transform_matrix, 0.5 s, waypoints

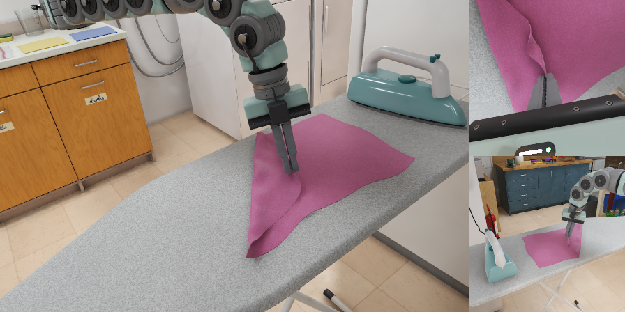R 852 -17 908, 24 -1 -97, 70 70 17, 3. Base. Camera 1180 -491 1302, -60 60 -54, 75 66 -10
matrix: -0.675 0.698 0.241 0.852 0.718 0.696 -0.005 -0.017 -0.171 0.169 -0.971 0.908; gripper: 0.003
base: 0.000 0.000 0.000

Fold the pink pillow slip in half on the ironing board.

matrix: -0.757 0.597 0.267 0.856 0.619 0.785 0.000 0.001 -0.210 0.165 -0.964 0.908; gripper: 0.006
